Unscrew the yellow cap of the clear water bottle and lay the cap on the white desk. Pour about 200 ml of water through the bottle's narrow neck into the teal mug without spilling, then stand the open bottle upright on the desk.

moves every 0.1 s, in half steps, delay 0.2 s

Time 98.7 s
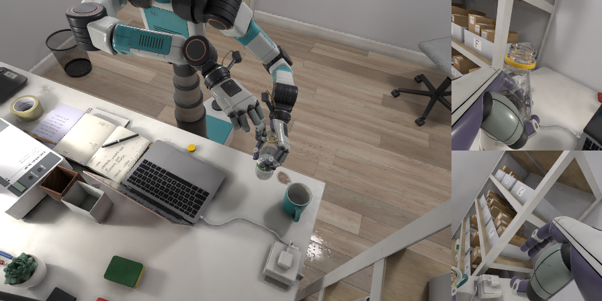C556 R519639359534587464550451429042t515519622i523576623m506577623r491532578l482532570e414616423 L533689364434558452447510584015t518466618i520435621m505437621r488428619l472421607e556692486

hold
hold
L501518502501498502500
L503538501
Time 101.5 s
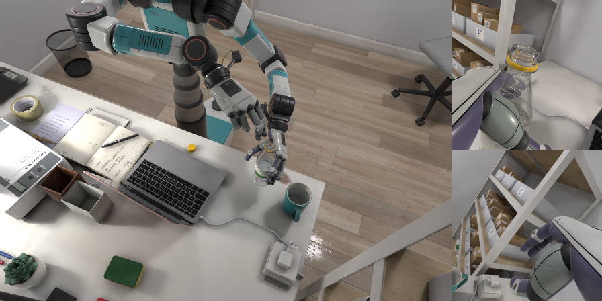C556 R519639359534587464550451429042t515519622i523576623m506577623r491532578l482532570e414616423 L533700364434557451446509584093t515506622i521397619m504398623r488396619l472398598e551694490

Li500502501l500501501
hold
Ll500502501
hold
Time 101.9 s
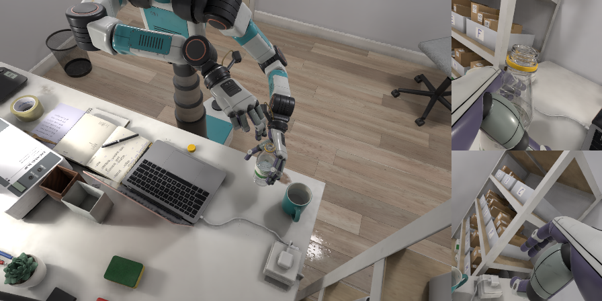C556 R519639359534587464550451429042t515519622i523576623m506577623r491532578l482532570e414616423 L533700364434557451446509584093t515507622i521398620m504398623r488398619l472399599e551694490

R496498501 L501498502
R483496506 L509496508
R465492514 L518492517
R443488524 L530490526
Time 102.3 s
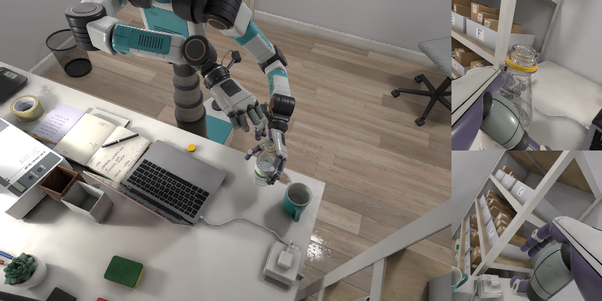C556 R519639359534587464550451429042t515519622i523576623m506577623r491532578l482532570e414616423 L534700364434557451446508584093t515507622i521399620m504398623r488398619l472400599e551694490

R426486531e419464511 L541486533e527464535
R420484531 L548476536
R418484532 L551466540
R418484532e417478524 L555456543
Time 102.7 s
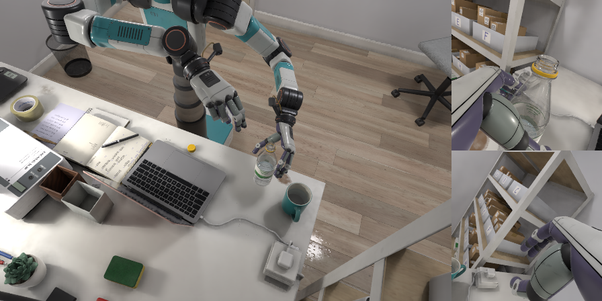C556 R505637364534587464550451429042t515519622i523576623m506577623r491532578l482532570e401612424 L542698370434557451446508584093t515507622i521399620m504398623r488398619l472400599e555689496

R419484529 L555446543
R419482529 L549434538
R419482529 L540430531e508476516
R419482529 L527442523e496500501
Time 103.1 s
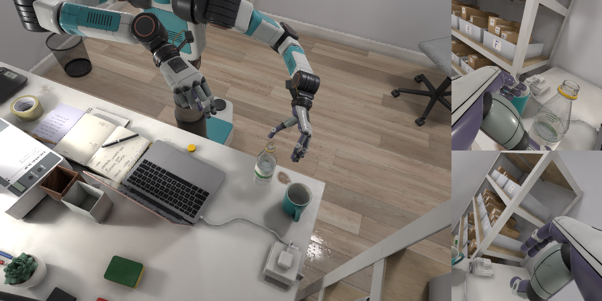C556 R489634370534587464550451429042t515519622i523576623m506577623r491532578l482532570e382608429 L552689378434557451446509583093t515507622i521399620m504398623r488398619l472400599e561678504

R423484528e429504539 L516456516
R437488521 L509476508
R456494515
R480494509
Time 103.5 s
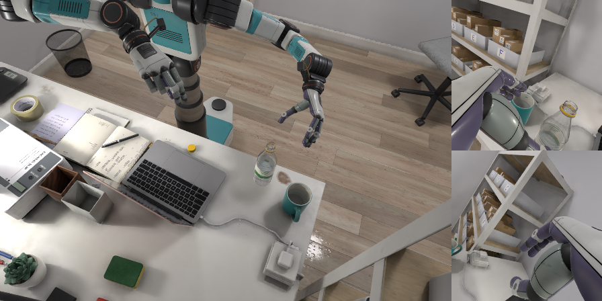C556 R470630378534587464550451429042t515519622i523576623m506577623r491532578l482532570e365607438 L559675384434557451446509583093t515507622i521399620m504398623r488397619l472400599e562676507

hold
R499500498
hold
hold
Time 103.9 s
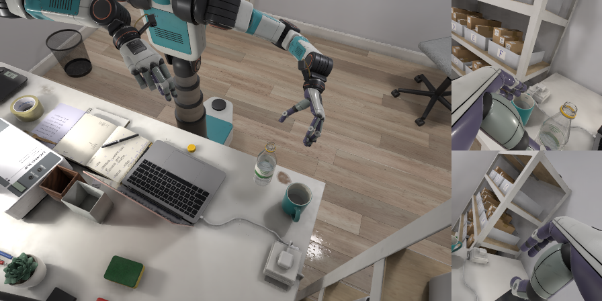C556 R466629379534587464550451429042t515519622i523576623m506577623r491532578l482532570e360607442 L559675383434557451446509584093t515507622i521399620m504398623r488398619l472400599e562675506

hold
hold
hold
hold
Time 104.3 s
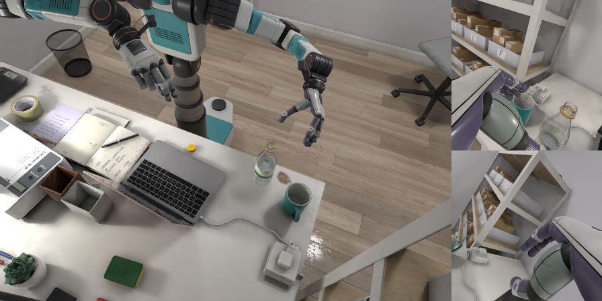C556 R466629379534587464550451429042t515519622i523576623m506577623r491532578l482532570e360607442 L559675383434557451446509584093t515507622i521399620m504398623r488398619l472400599e562676506

hold
hold
hold
hold
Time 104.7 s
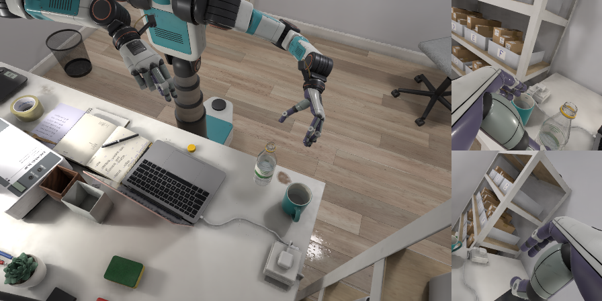C556 R466629379534587464550451429042t515519622i523576623m506577623r491532578l482532570e360607442 L559675383434557451446509584093t515507622i521399620m504398623r488398619l472400599e562676506

hold
hold
hold
hold
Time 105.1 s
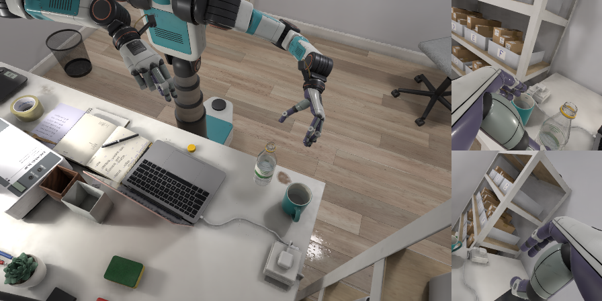C556 R466629379534587464550451429042t515519622i523576623m506577623r491532578l482532570e360607442 L559675383434557451446509584093t515507622i521399620m504398623r488398619l472400599e562676506

done
